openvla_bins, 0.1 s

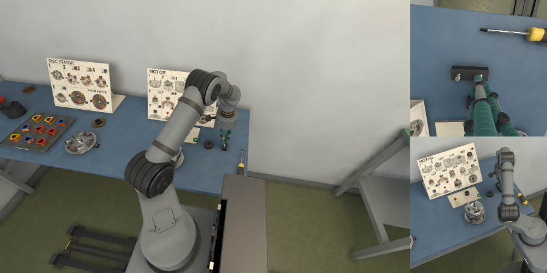R 102 24 979, 1 65 76, 59 61 -53, 10. Base. Camera 816, 0 -65 -76

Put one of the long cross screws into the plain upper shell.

127 122 122 128 128 128 16 128 128 128
